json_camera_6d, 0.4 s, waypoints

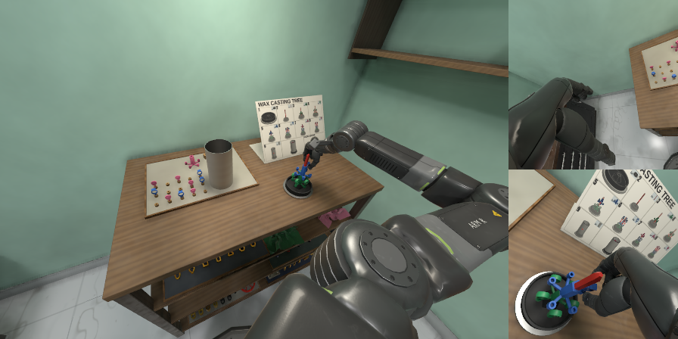R 221 -21 690, -5 73 68, -30 -67 69, 6, tips 15 32 124, 17 62 125, 6 44 68, -10 41 60, -22 40 54. L -283 -56 70, -6 77 63, 75 46 -48, 96, tips 15 12 123, 21 -106 124, 4 -106 125, -13 -107 122, -28 -104 102. Head -49 37. Camera 529, 6 -77 -64
{"right": {"position": [0.221, -0.021, 0.690], "rotation": [-0.954, 0.165, -0.251, -0.295, -0.665, 0.686], "gripper": 0.006, "thumb": [0.015, 0.032, 0.124], "index": [0.017, 0.062, 0.125], "middle": [0.006, 0.044, 0.068], "ring": [-0.010, 0.041, 0.060], "little": [-0.022, 0.040, 0.054]}, "left": {"position": [-0.283, -0.056, 0.070], "rotation": [0.658, -0.446, 0.606, 0.750, 0.456, -0.479], "gripper": 0.096, "thumb": [0.015, 0.012, 0.123], "index": [0.021, -0.106, 0.124], "middle": [0.004, -0.106, 0.125], "ring": [-0.013, -0.107, 0.122], "little": [-0.028, -0.104, 0.102]}, "head": [-0.854, 0.639]}

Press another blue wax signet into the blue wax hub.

{"right": {"position": [0.223, -0.035, 0.680], "rotation": [-0.949, 0.182, -0.258, -0.312, -0.660, 0.683], "gripper": 0.010, "thumb": [0.015, 0.028, 0.124], "index": [0.015, 0.065, 0.125], "middle": [0.006, 0.044, 0.073], "ring": [-0.010, 0.040, 0.065], "little": [-0.022, 0.040, 0.058]}, "left": {"position": [-0.283, -0.056, 0.070], "rotation": [0.658, -0.446, 0.607, 0.751, 0.456, -0.478], "gripper": 0.096, "thumb": [0.015, 0.012, 0.123], "index": [0.021, -0.106, 0.124], "middle": [0.004, -0.106, 0.125], "ring": [-0.013, -0.107, 0.122], "little": [-0.028, -0.104, 0.102]}, "head": [-0.853, 0.639]}
